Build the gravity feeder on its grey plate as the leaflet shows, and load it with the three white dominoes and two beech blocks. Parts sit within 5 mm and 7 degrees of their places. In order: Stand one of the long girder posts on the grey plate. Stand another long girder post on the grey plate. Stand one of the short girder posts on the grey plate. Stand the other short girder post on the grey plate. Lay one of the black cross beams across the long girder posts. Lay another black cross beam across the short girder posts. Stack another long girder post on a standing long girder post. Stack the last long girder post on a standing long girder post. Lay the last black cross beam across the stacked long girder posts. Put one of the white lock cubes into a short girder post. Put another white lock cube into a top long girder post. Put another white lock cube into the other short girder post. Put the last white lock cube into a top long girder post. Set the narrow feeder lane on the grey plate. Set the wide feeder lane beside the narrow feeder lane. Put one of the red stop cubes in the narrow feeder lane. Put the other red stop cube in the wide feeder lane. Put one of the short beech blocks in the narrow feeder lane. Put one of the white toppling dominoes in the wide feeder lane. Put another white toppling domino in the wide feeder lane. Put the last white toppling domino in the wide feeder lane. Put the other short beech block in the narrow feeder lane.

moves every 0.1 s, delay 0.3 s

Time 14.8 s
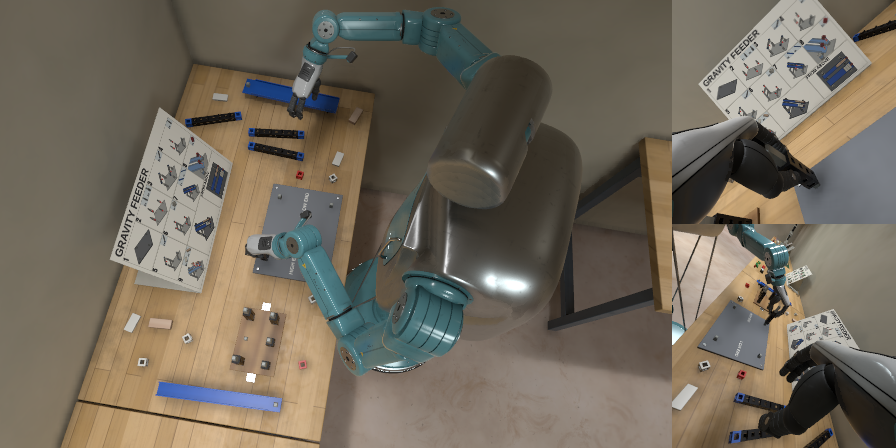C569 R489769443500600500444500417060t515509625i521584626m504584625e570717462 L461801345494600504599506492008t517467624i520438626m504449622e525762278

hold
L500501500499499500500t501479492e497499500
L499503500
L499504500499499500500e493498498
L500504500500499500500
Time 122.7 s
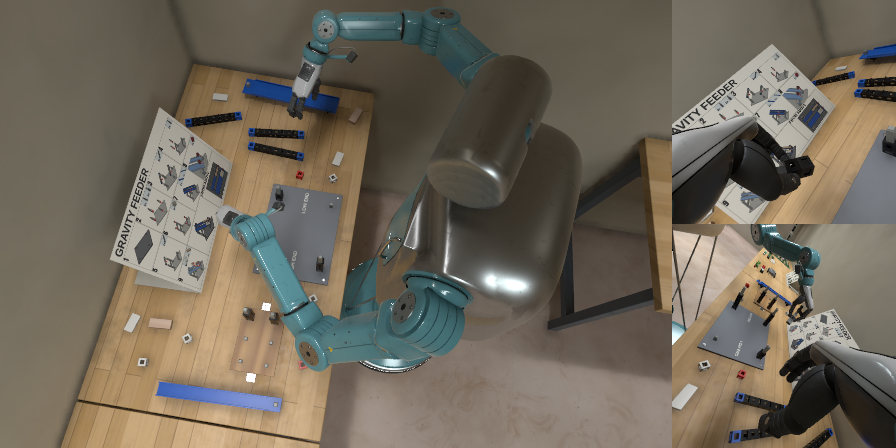C569 R489769443500600500444500417060t515509625i521584626m504584625e570717462 L447785361506599512587501450007t515469624i515438625m507456564e502752281

L515500506496510505500
L516500506496510505500e498499497
L516500506496510505500
L516501506496510505500
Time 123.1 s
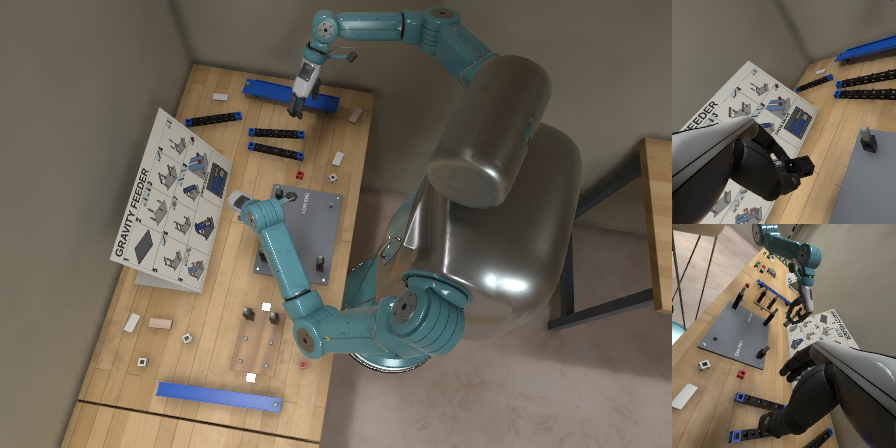C569 R489769443500600500444500417060t515509625i521584626m504584625e570717462 L453785367501600504579501439007t515469624i515438625m507456564e501751285

L516502506496510505500
L516503506496509505500
L517502506496509505500
L519501506496510505500t502493499m500499499
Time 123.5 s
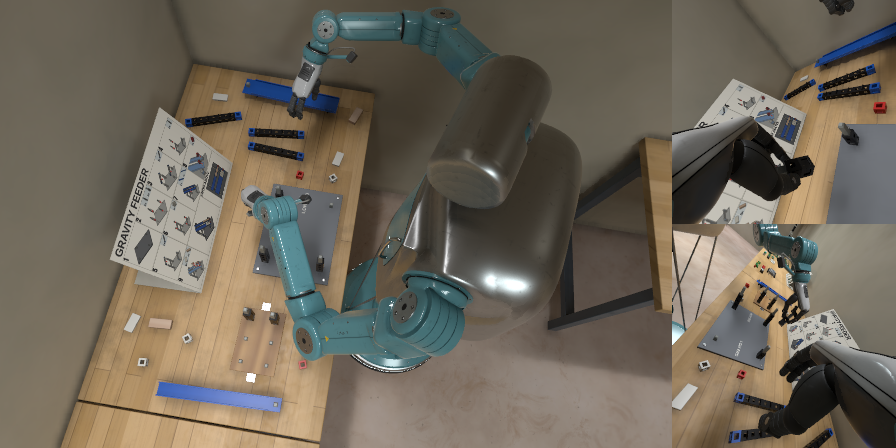C569 R489769443500600500444500417060t515509625i521584626m504584625e570717462 L459785369493600499569504427007t515469624i515438625m507456564e501751284

L518501506496510505500
L517502506495510505500
L516502507495510505500
L515501507496509505500
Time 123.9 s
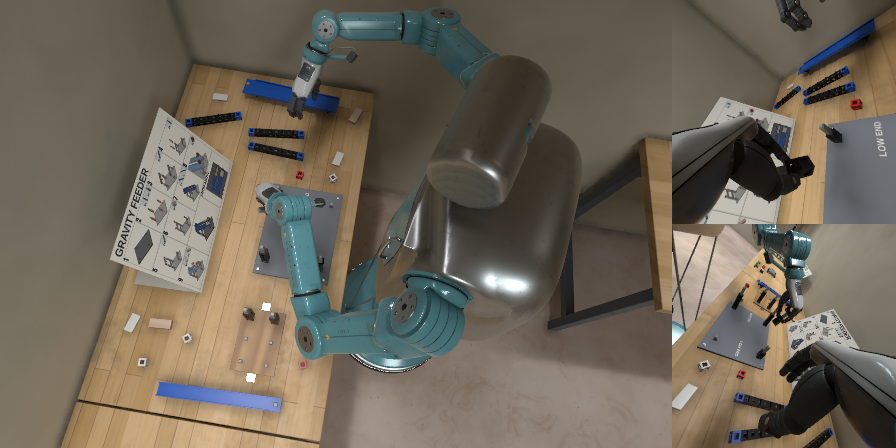C569 R489769443500600500444500417060t515509625i521584626m504584625e570717462 L466786371485599494558504418007t515469624i515438625m507455563e502752284

L509500504
L504500501500502501500
hold
hold
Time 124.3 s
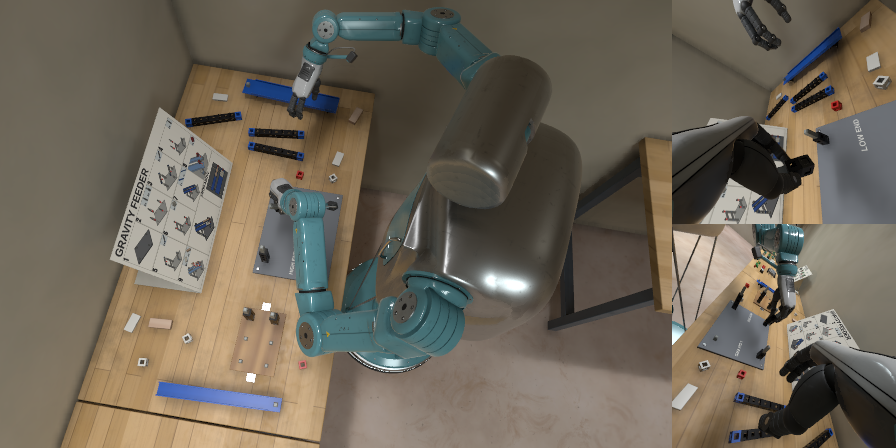C569 R489769443500600500444500417060t515509625i521584626m504584625e570717462 L473786374476597491545503411008t516469624i515438625m507455563e502752285

hold
L506500502498504502500
L512500504496508504500
L515500505496510505500
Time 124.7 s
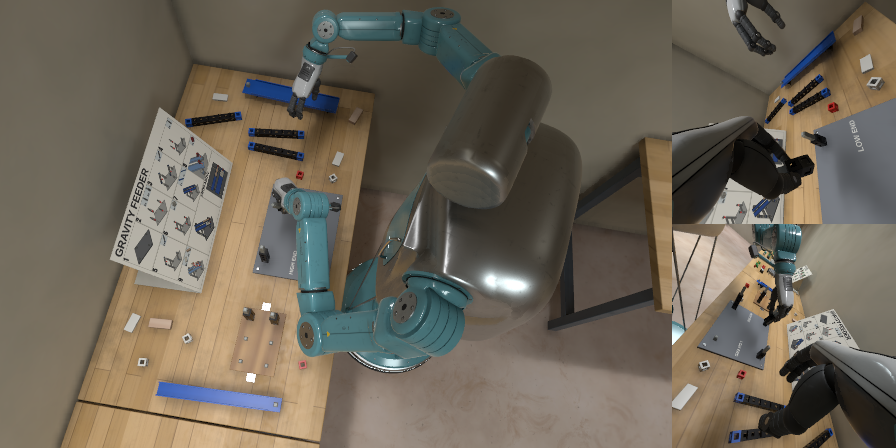C569 R489769443500600500444500417060t515509625i521584626m504584625e570717462 L474786374475596491544503410008t516469624i515438625m507455563e502752285

L516500505496509505500t499493498
L517501505496509506500
L517503507497509507500
L517504508499509507500
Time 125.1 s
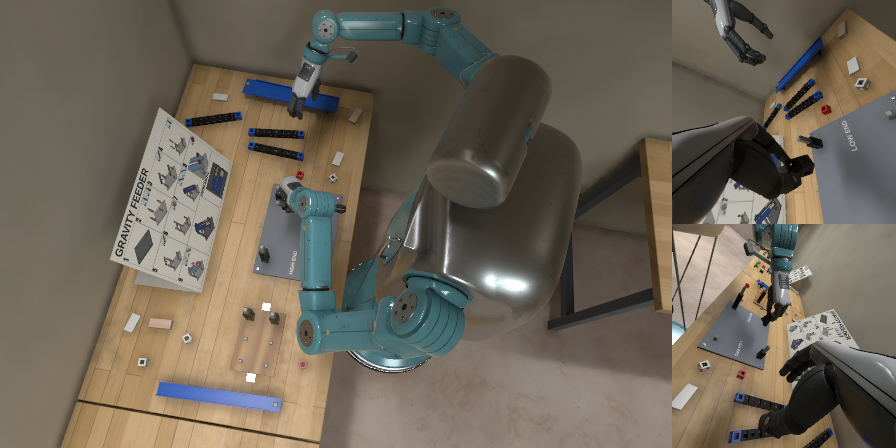C569 R489769443500600500444500417060t515509625i521584626m504584625e570717462 L477786375470595490535502406008t516469624i515438625m507455563e502752286

L518505508499509507500
L518505507500509508500
L518506508500509508500
L517507508500509508500
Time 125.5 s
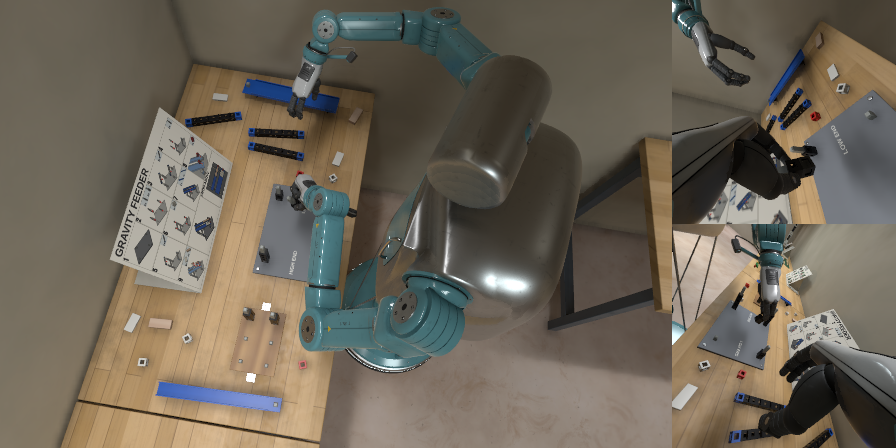C569 R489769443500600500444500417060t515509625i521584626m504584625e570717462 L484787378459591491523501403008t515469624i515438625m507455563e504753287

L517507508500508508500
L517507507500508508500
L517507507499509508500
L517506507499509508500
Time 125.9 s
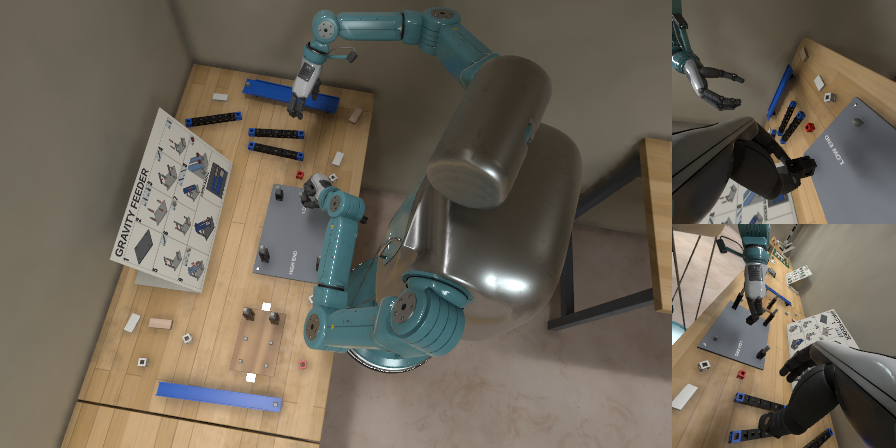C569 R489769443500600500444500417060t515509625i521584626m504584625e570717462 L491789381448585497509503400008t515469624i515438625m507455563e506754287

L518506507500509508500
L518506507500509508500e503501503
L517507507500508507500
L515510508500506506500
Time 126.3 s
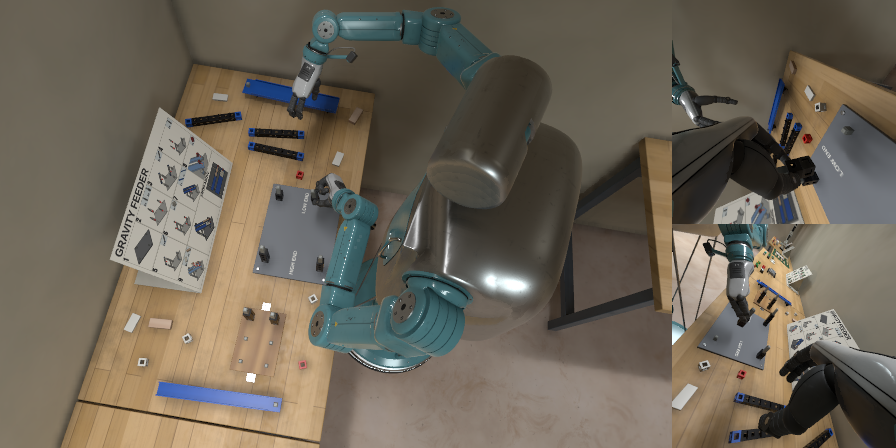C569 R489769443500600500444500417060t515509625i521584626m504584625e570717462 L498792384438579504497503400008t515469624i515438625m507455563e509756288

L513516507500504504500
L511518506
L509518506500501500500
L507517505
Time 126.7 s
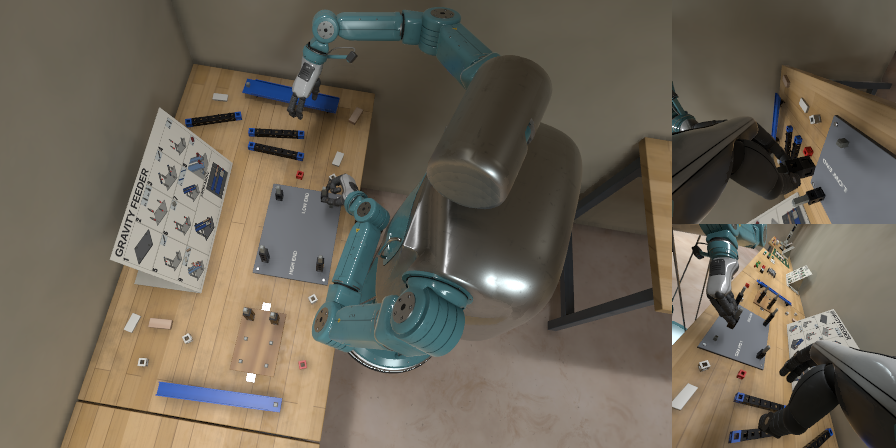C569 R489769443500600500444500417060t515509625i521584626m504584625e570717462 L505795387431572512485502401008t515469624i515438625m507455563e511757289

L506513503
L504508501
L501504500
L500502500
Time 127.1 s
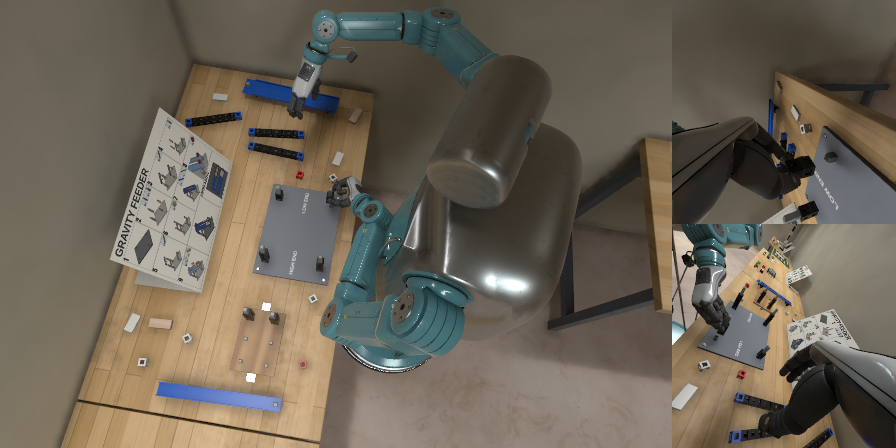C569 R489769443500600500444500417060t515509625i521584626m504584625e570717462 L509802389430571513483502401008t515469624i515438625m507455563e515758292

hold
hold
hold
L500501499
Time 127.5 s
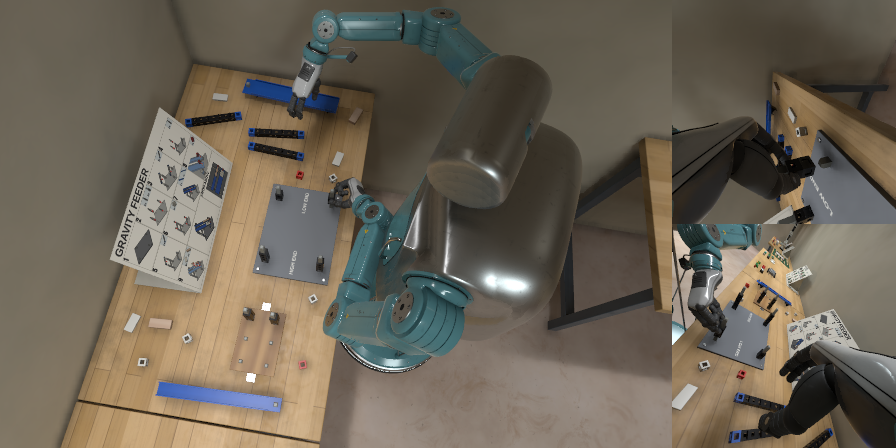C569 R489769443500600500444500417060t515509625i521584626m504584625e570717462 L510805390431571513483502401008t515469624i515438625m507455563e516759292

L500502499
L500503499
L500504499500499500500
L500504499
L500504500
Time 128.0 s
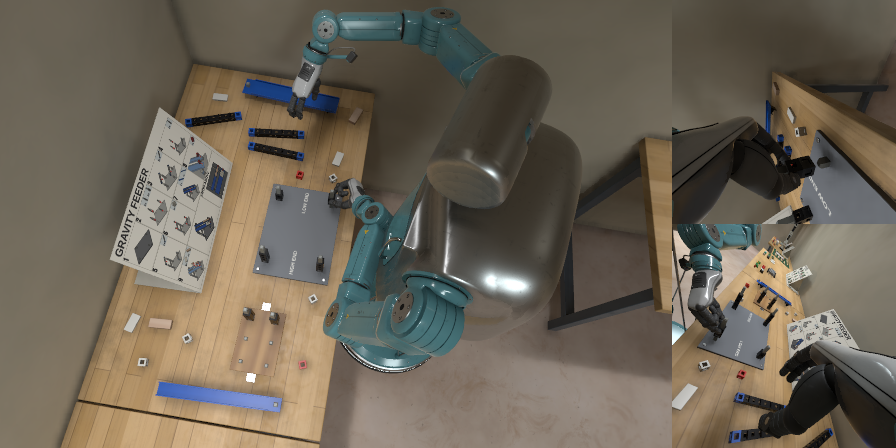C569 R489769443500600500444500417060t515509625i521584626m504584625e570717462 L510805389431571513483502401008t515469624i515438625m507455563e516759292

L500503500
L500503500
hold
hold
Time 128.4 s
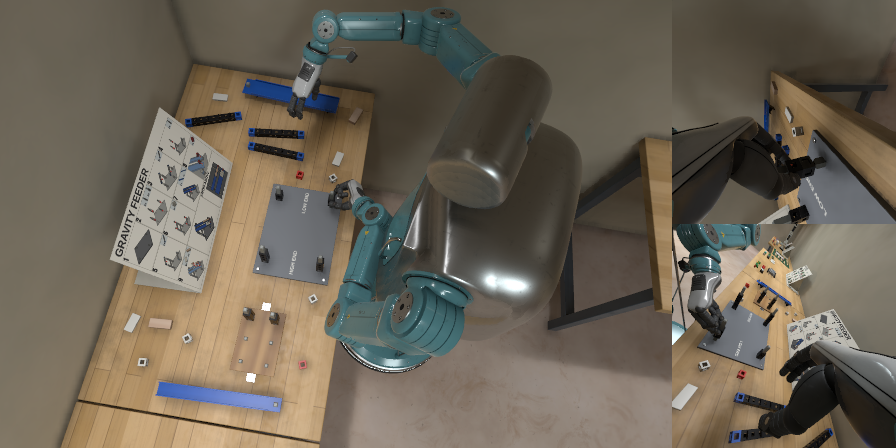C569 R489769443500600500444500417060t515509625i521584626m504584625e570717462 L510807389430571512484502401008t515469624i515438625m507455563e517759292

hold
L500501500
L500502500500501501500
L500503499
L500504499
L500505499
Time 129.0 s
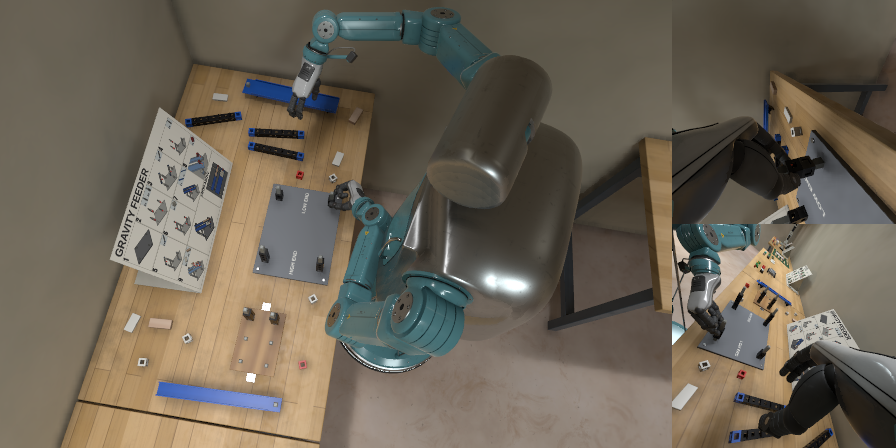C569 R489769443500600500444500417060t515509625i521584626m504584625e570717462 L510808389430571512484502401008t515469624i515438625m507455563e518759292

L500506499
L500506500
L500506501
L501505501
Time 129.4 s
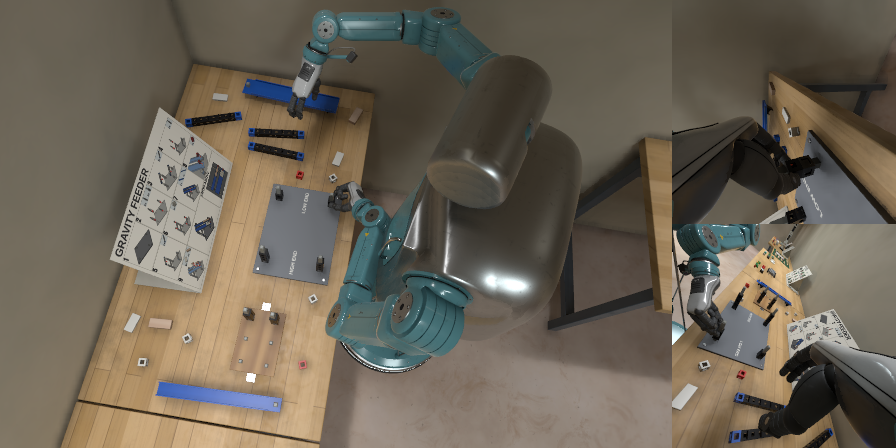C569 R489769443500600500444500417060t515509625i521584626m504584625e570717462 L510809389430570513483502401008t515469624i515438625m507455563e518759291

L501505500e499499502
L500504500
L499503500
hold
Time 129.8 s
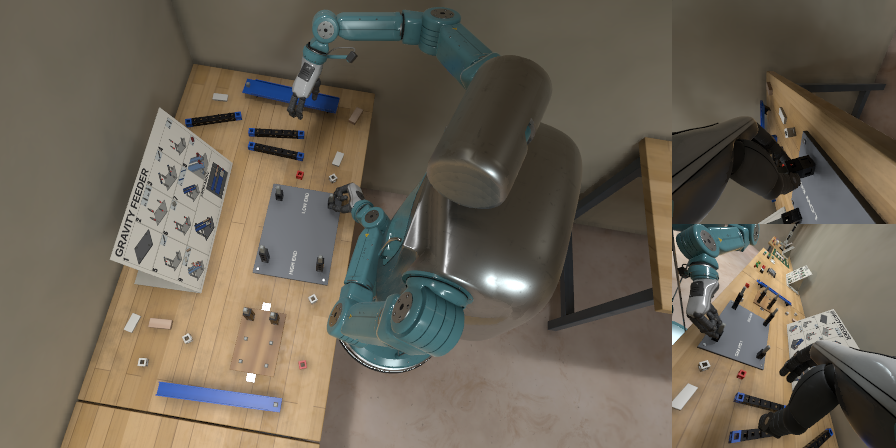C569 R489769443500600500444500417060t515509625i521584626m504584625e570717462 L510812389430570513483502401008t515469624i515438625m507455563e519760292

Lt502493498
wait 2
B500498503
B501492514
B501484528
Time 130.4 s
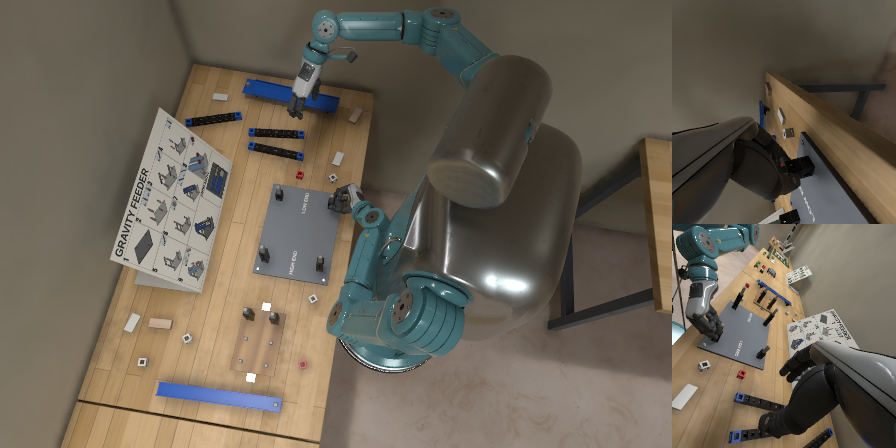C569 R489769443500600500444500417060t515509625i521584626m504584625e570717462 L510813389430570513483502401008t515469624i515439625m507455563e518759292

B502475542
B504468554
B505463563
B505459569
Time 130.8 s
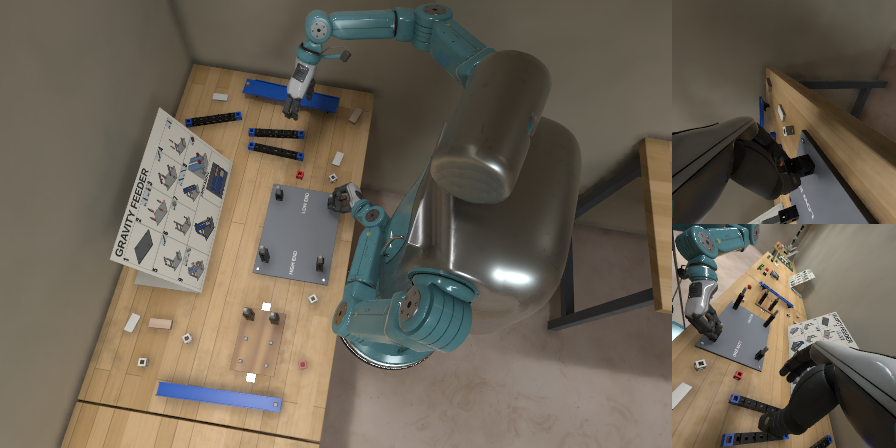C569 R484769442500600500449500414060t515509625i521584626m504584625e566717465 L509813389430570509489502401008t516469624i516439625m507455563e521759293

Lt500490498i500502500 B505458571
Li500502500 B505459570
Lt500487497 B505462566
Li500501499 B505466559
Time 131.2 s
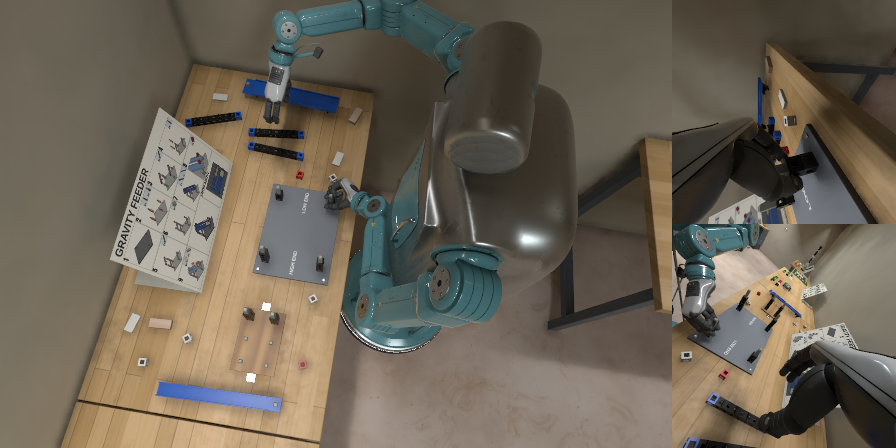C569 R469769438500600500466500406060t515509625i521584626m504584625e546717476 L505813391429570495508501400010t516474625i516444624m507454559e534760299

Lt500494499i500502499 B504472548
B502479535
Li500501500 B501488521
hold
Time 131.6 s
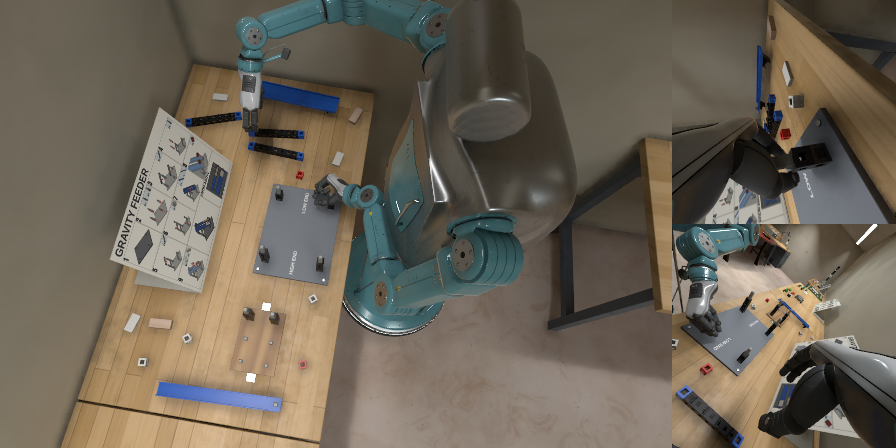C569 R454769432500600500485500401060t515509625i521584626m504584625e521717484 L497813392431570482527502404001t516466623i517446623m507455562e545759308

hold
hold
hold
hold
